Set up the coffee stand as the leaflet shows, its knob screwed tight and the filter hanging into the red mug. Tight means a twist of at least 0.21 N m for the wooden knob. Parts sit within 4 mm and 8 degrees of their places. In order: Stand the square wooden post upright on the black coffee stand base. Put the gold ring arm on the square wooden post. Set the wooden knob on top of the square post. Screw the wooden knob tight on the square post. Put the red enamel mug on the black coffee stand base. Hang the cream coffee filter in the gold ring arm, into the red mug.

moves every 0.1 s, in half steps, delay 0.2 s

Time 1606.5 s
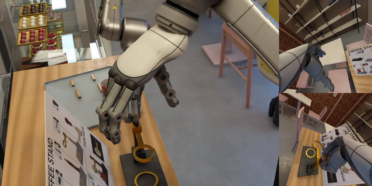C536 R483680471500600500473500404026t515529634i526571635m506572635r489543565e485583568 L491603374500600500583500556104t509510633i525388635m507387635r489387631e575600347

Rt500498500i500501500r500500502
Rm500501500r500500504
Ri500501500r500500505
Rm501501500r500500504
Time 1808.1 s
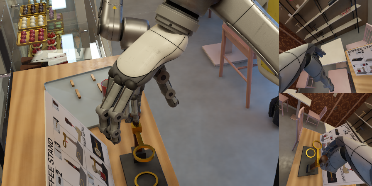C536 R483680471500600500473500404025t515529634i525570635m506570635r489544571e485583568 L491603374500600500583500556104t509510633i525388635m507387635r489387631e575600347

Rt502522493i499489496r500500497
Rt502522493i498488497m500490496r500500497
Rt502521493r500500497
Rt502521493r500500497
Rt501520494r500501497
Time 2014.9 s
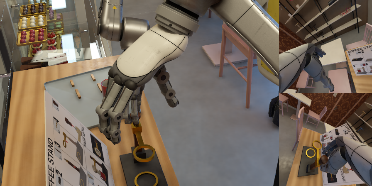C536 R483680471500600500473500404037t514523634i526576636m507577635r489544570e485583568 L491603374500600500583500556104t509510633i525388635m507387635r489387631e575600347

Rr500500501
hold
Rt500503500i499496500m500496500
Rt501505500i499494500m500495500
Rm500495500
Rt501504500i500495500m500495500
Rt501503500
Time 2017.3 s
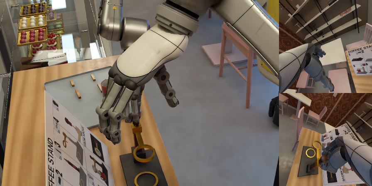C536 R483680471500600500473500404026t515529634i526571636m507571635r489544567e485583568 L491603374500600500583500556104t509510633i525388635m507387635r489387631e575600347

Rt500499500r500500504
hold
hold
hold
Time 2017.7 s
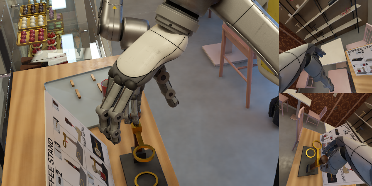C536 R483680471500600500473500404037t514524634i526576636m507577635r489544570e485583568 L491603374500600500583500556104t509510633i525388635m507387635r489387631e575600347

hold
Rt500503500i499496500m500497500
Rt501505500i499494500m500495500
Ri500494500
Rt501504500i500495500m500495500
Rt500503500m500496500
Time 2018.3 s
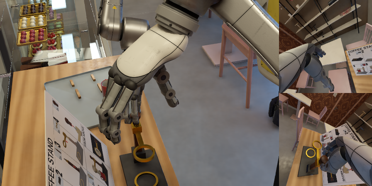C536 R483680471500600500473500404029t515528634i525572636m507573635r489544571e485583568 L491603374500600500583500556104t509510633i525388635m507387635r489387631e575600347

Rt500506499i499496499m500497499r500500499
Rt501514496i499492497m500495497r500500497
Rt501518495i499491497m500493497
Rt501517495r500500497
Rt501519494i498489497m500492497r500500497
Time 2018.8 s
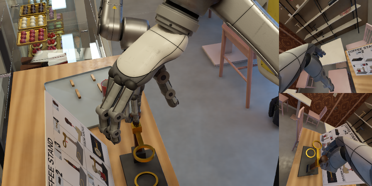C536 R483680471500600500473500404023t515531634i526569635m507570634r489544569e485583568 L491603374500600500583500556104t509510633i525388635m507387635r489387631e575600347

Rt501519494r500500497
Rt501518495r500500497
Rt501518495r500501497
Rt500509498i499495499m500496499r500500499
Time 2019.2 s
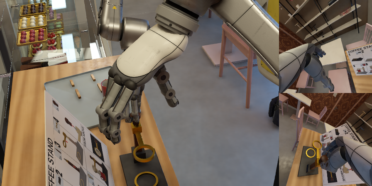C536 R483680471500600500473500404022t515531634i526568635m507569634r489544565e485583568 L491603375500600500583500556104t509510633i525388635m507387635r489387631e575600347

Rt500501500i500501500m500501500r500500502
Rt500499500
Ri500501500m500501500
Ri500501500m500501500
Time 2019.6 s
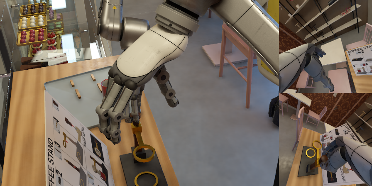C536 R483680471500600500473500404025t515529634i526570636m507571635r489544566e485583568 L491603375500600500583500556104t509510633i525388635m507387635r489387631e575600347

Rt500499500i500501500m500501500
Rt499496500i500505500m500505500
Rt499495500i500506500m500505500r500499503
Rr500499504
Rt500499500r500500504
hold
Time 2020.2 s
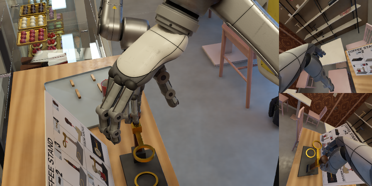C536 R483680471500600500473500404036t514525634i526576636m507576635r489543568e485583568 L491603374500600500583500556104t509510633i525388635m507387635r489387631e575600347

hold
Rr500500501
hold
Rt501503500i500495499m500497500
Rt501505500i500494499m500496500
Ri500495500
Rt501504500i500496500m500496500
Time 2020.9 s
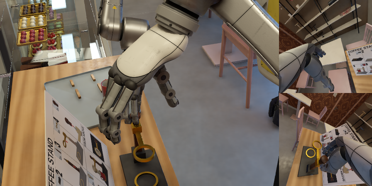C536 R483680471500600500473500404032t515526634i526574635m507575635r489544571e485583568 L491603374500600500583500556104t509510633i525388635m507387635r489387631e575600347

Rt500501500m500496500
Rt500504499i499499500m500499500
Rt501513496i499496498m500496498r500500497
Rt502522493i498491497m499492496
